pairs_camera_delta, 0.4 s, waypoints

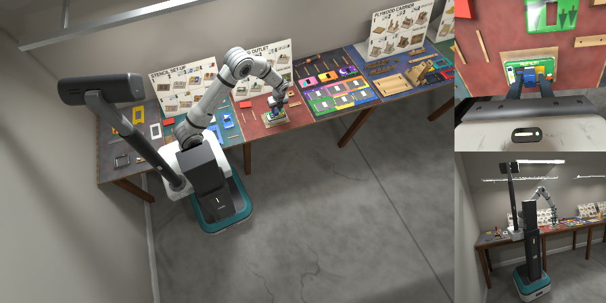R 300 -252 1366, 10 43 90, 96 -27 3, 34. Base. Camera 1226, -9 -43 -90

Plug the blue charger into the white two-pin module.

position x=-2 y=-12 z=-78 rotation rx=+0.1 ry=+0.1 rz=-0.1 grip=+36 | base forward=+0 left=+0 turn_left=+0.0
